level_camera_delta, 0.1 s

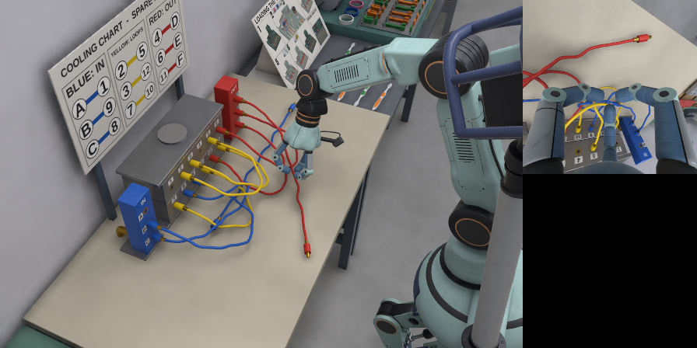R 74 1005 962, -20 94 -28, -53 -34 -77, 18, tips 0 -17 133, 15 9 132, -15 9 132. Base. Camera 2014, -1 72 69, 100 1 0

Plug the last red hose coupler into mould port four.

R517516452499470500501t500500500i501500500m499500500
